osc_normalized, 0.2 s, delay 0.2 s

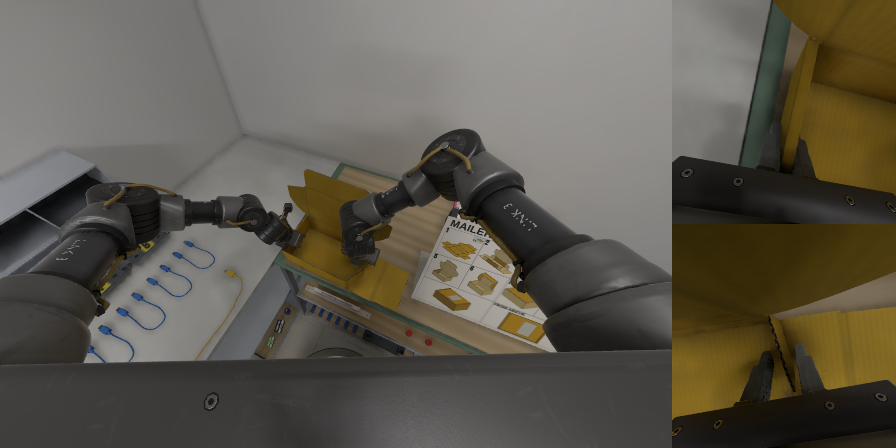R 478 -96 54, 28 -13 -95, -41 -91 1, 28. L 564 134 44, 38 -20 -90, -47 -89 0, 9. Base. Head -1 54. Camera 120 -1 755, 58 -1 -81, -2 -100 0

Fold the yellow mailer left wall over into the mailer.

[-0.071, 0.009, -0.001, 0.066, 0.102, -0.088, -0.27, 0.000, 0.000, 0.000, 0.000, 0.000, 0.000, 0.88, 0.000, 0.000, 0.000, 0.000, 0.000]
